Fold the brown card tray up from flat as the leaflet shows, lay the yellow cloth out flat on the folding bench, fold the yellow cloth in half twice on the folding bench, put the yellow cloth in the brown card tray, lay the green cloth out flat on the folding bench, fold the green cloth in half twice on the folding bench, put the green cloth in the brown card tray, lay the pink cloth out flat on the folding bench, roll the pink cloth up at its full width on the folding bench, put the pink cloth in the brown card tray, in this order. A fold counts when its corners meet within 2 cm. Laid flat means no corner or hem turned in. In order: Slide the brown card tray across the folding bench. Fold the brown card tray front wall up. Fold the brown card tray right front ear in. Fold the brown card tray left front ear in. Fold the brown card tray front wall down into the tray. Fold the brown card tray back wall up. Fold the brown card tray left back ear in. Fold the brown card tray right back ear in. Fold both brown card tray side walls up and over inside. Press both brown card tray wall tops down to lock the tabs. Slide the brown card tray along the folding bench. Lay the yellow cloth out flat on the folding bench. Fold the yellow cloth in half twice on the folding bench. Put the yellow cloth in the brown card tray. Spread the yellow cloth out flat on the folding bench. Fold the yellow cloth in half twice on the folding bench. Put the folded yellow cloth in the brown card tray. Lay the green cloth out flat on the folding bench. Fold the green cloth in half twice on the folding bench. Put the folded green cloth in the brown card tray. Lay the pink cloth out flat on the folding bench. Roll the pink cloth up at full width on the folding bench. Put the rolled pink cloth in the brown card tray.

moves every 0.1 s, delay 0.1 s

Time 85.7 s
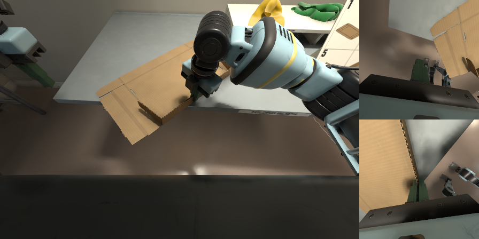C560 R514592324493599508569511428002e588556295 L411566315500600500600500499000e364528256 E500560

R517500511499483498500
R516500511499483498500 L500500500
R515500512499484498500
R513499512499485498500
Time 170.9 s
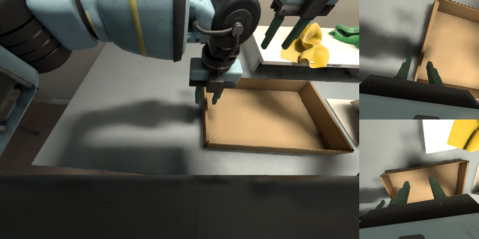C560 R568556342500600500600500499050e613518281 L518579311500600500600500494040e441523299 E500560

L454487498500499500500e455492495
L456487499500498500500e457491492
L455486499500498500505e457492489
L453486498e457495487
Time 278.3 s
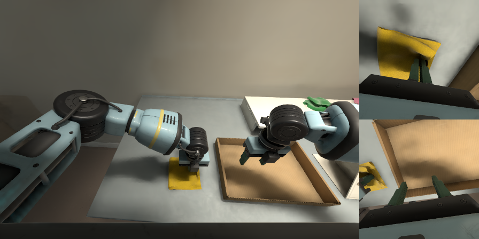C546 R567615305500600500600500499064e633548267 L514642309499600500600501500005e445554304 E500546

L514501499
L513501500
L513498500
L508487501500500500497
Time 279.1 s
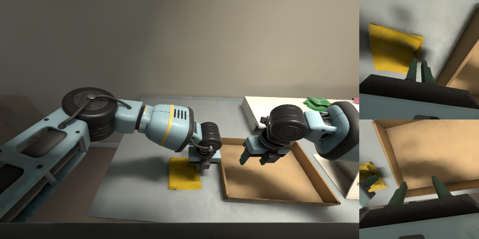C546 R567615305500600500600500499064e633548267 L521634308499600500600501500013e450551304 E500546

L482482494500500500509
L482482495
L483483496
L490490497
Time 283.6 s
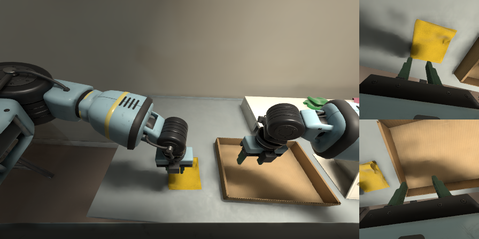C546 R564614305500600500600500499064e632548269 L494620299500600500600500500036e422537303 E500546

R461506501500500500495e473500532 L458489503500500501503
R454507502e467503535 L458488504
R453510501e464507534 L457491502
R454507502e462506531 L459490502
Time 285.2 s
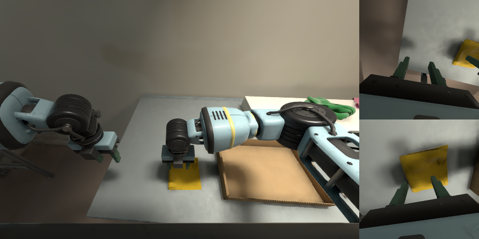C546 R498631307500600500600500499060e573561303 L440606303500600500600500500050e372530271 E500546

hold
hold
R500500500
R499501500500500500503
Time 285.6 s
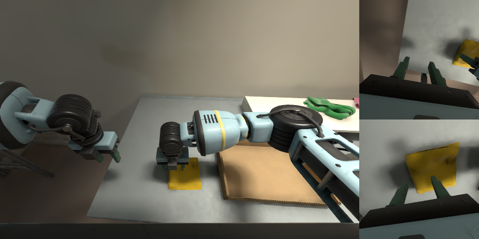C546 R494633307500600500600500499060e570563303 L440606303500600500600500500050e372530271 E500546

R500507500
R500514500500500500496
R500517500
R500516500e498506498
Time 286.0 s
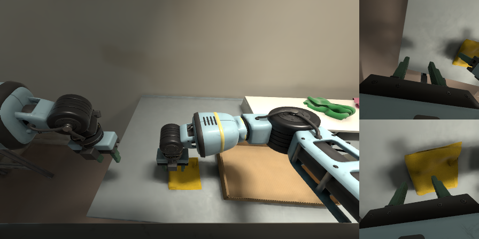C546 R494636307500600500600500499056e569565302 L440606303500600500600500500050e372531271 E500546

R500512500e498503499
R499509499
R500508499
R500506501
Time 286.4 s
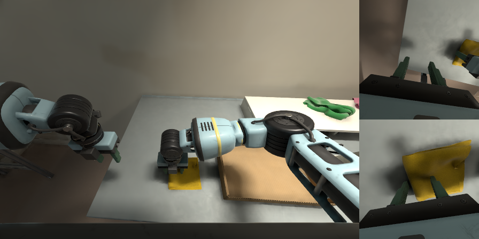C546 R494642307500600500600500499056e568567302 L440606303500600500600500500050e372531271 E500546

R500504501
R500501500500500500494
R502501500
R503501500500500500494
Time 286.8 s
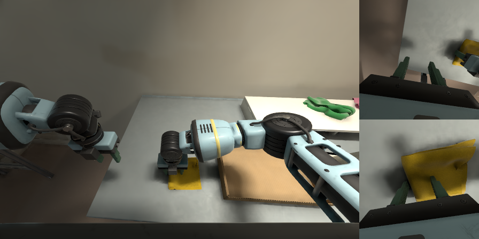C546 R494644307500600500600500499051e568568302 L440606303500600500600500500050e372531271 E500546

R503501500
R503501500500500500493
R504501500
R503501500500500501495
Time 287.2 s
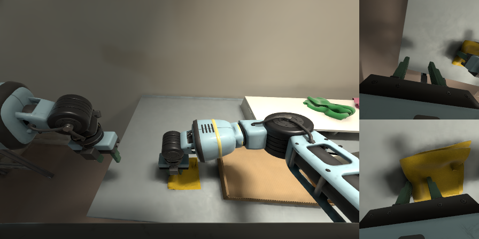C546 R495644307500600500600500500039e569568302 L440606303500600500600500500050e372531271 E500546

R503501500
R503502500500500500494
R503502500
R503502500500500500494
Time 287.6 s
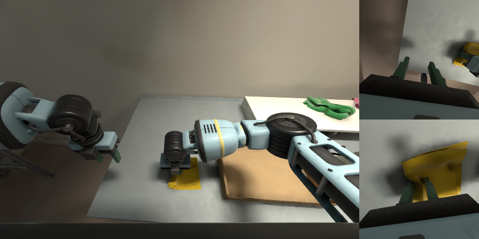C546 R496644307500600500600500500028e571568302 L440606303500600500600500500050e372531271 E500546

R504502500
R504502500500500500494
R504502500
R503502499500500500494
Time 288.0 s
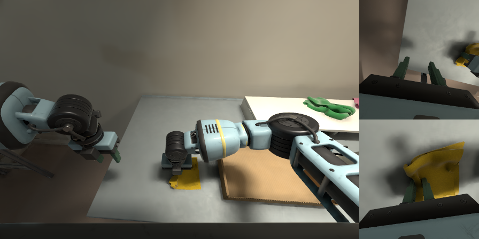C546 R498644307500600500600500500017e572568301 L440606303500600500600500500050e372531271 E500546

R503502499
R503502500499501500493
R503502499
R504502499500500500494
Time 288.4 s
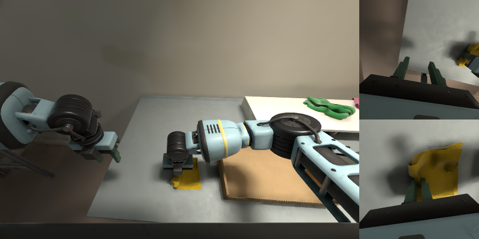C546 R499644307500600500600500499012e573568301 L440606303500600500600500500050e372531271 E500546

R504502500500500500494
R504502500500500500494
hold
hold
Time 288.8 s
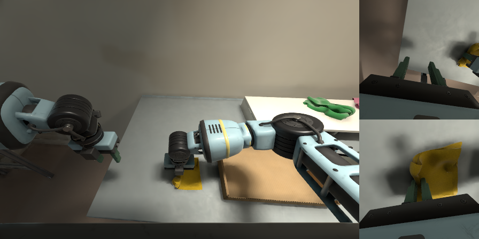C546 R500644307499600500600501499012e574568301 L440606303500600500600500500050e372531271 E500546

hold
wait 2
R504490500
R507478500
R508472501500500500495e510481503
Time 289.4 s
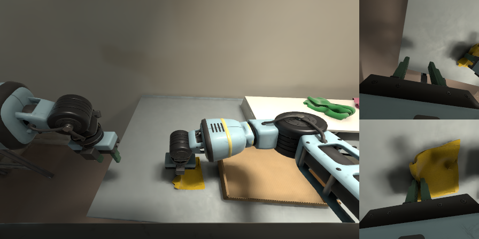C546 R501640307499600500600501499008e575567301 L440606303500600500600500500050e372531271 E500546

R508472500
R510471500
R513471500
R514471501
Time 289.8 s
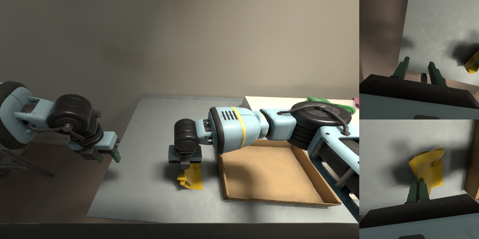C546 R506628307499600501600501499004e580559302 L440606303500600500600500500050e372530271 E500546

R514470502
R513469502e513480498
R513470502e513480497
R518475502e517485495
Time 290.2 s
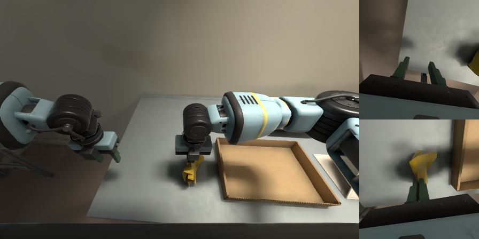C546 R512614307499600501600501499004e587551301 L440606303500600500600500500050e372531271 E500546

R524481503e523489492
R526484503e524491490
R526484504e524490489
R526484504
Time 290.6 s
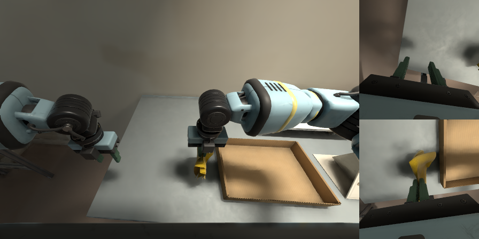C546 R522605309499600500600501499004e597546298 L440606303500600500600500500050e372531271 E500546

R527485504
R530490504
R534497505
R536500505500501500500
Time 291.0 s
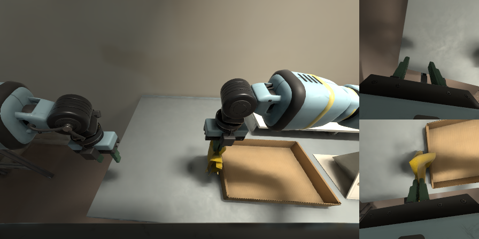C546 R535600311499600500600501499004e608543292 L440606303500600500600500500050e372531271 E500546

R536500505
R536500504500501499500
R536500504500501499500e523498478
R536501504500501500500e522498477
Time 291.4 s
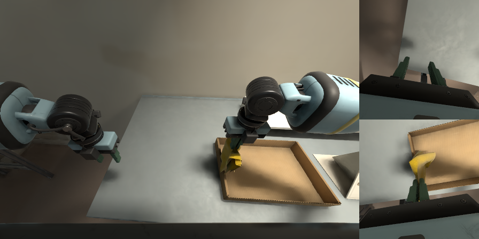C546 R551600313500600500600500498004e620544282 L440606303500600500600500500050e372531271 E500546

R536501505500501500500e521500477
R536501504e519501477
R537499505500501500500
R536500504
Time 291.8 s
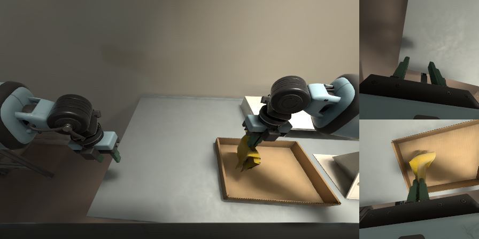C546 R567600315500600500600500497004e630544272 L440606303500600500600500500050e372531271 E500546

R536501503500501499500
R537501504500501499500
R538501505500501500500
R538501505500501500500
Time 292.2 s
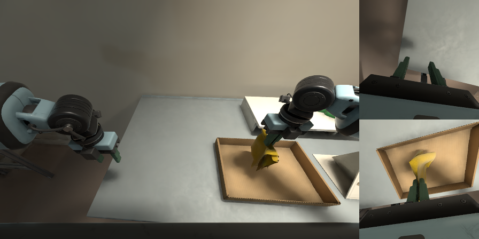C546 R584601316500600500600500495004e636545262 L440606303500600500600500500050e372531271 E500546

R535501505
R530503503
R524505501
R522506500
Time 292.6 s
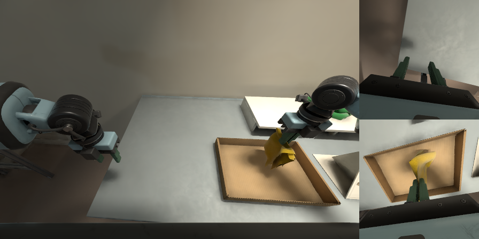C546 R598602318500600500600500494004e640546254 L440606303500600500600500500050e372531271 E500546

R522506500500501500500
R522506500
R522507500
R522507499
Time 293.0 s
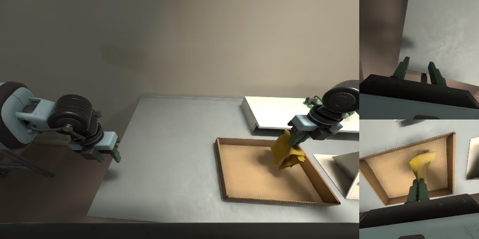C546 R608605318500600500600500494004e642547249 L440606303500600500600500500050e372531271 E500546

R521506499
R513503500
hold
hold
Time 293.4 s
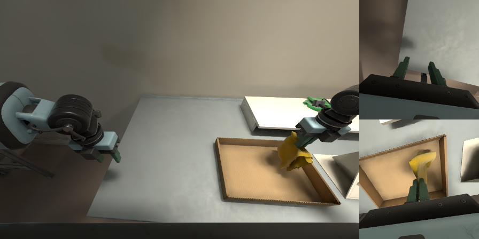C546 R615607318500600500600500494004e643547246 L440606303500600500600500500050e372531271 E500546

hold
hold
hold
hold
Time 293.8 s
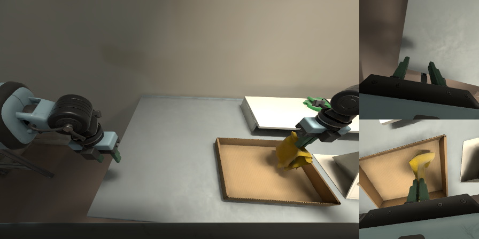C546 R615607318500600500600500494004e643547246 L440606303500600500600500500050e372531271 E500546

hold
hold
hold
hold
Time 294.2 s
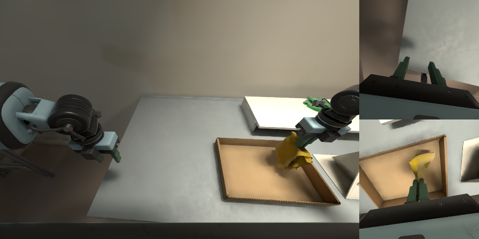C546 R615607318500600500600500494004e643547246 L440606303500600500600500500050e372531271 E500546

hold
hold
hold
hold
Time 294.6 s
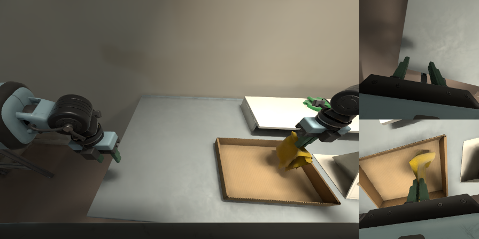C546 R615607318500600500600500494004e643547246 L440606303500600500600500500050e372531271 E500546

hold
hold
hold
R505500500500500493500
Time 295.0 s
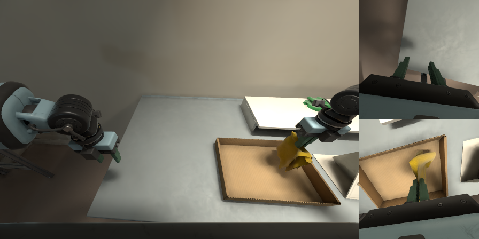C546 R615607318500600500600500494004e643547246 L440606303500600500600500500050e372531271 E500546

R510499500500500486500e498496507
R511499500500500484500
R511499500500500484500
R511499500500500484500
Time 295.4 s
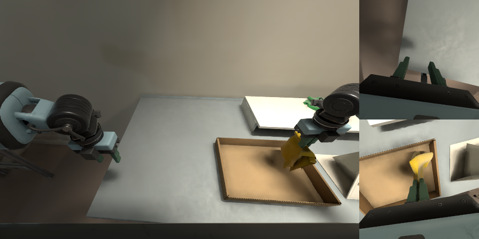C546 R619606318519598500598481494004e642546248 L440606303500600500600500500050e372531271 E500546

R510499500499500485500
R510499500499500484500
R510499500500500485500
R505505500500500491490
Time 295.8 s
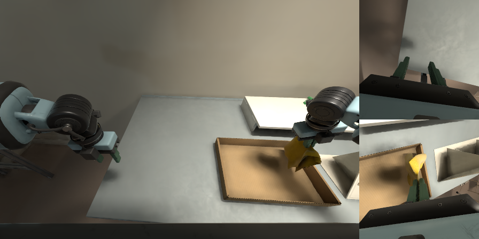C546 R623606318542591500591458494004e641546252 L440606303500600500600500500050e372530271 E500546

R501513500 L500500500
R499516500
R497516500
R494514500
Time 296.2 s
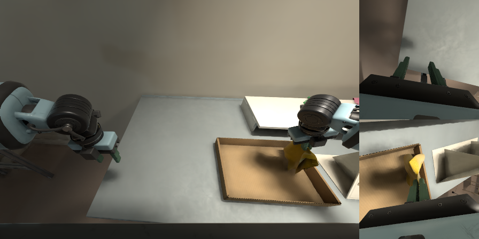C546 R624611318547588499588453494004e640548254 L440606303500600500600500500050e372530271 E500546

R491512500
R489510500
R489511500e496500508
R489511500
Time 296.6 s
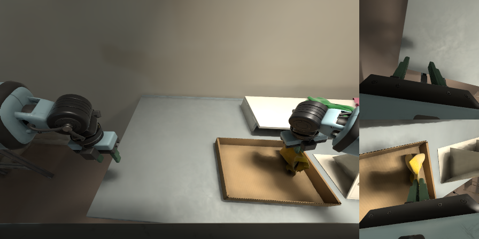C546 R620616318547589499588453494004e639550257 L440606303500600500600500500050e372531271 E500546

R489510500
R493507499
R498502500
L500500500
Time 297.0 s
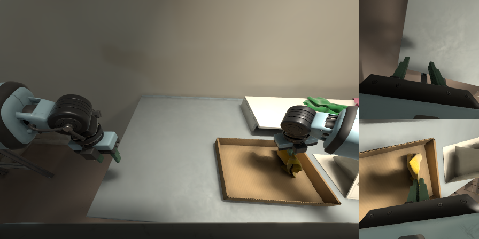C546 R616620318547589499588454494004e637550260 L440606303500600500600500500050e372531271 E500546

hold
hold
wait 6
R493494500
R486489501
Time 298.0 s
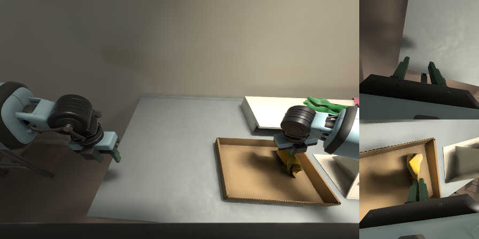C546 R616620317547589499588454494004e637551260 L440606303500600500600500500050e372531271 E500546

R483487502
R483488502
R481493501
R479500501
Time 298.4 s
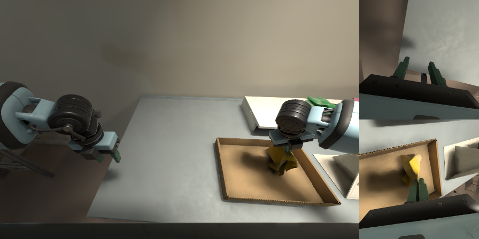C546 R609615318546589500588454494004e635550263 L440606303500600500600500500050e372531271 E500546

R479503501
R479503502
R479502501
R480502500e490499514
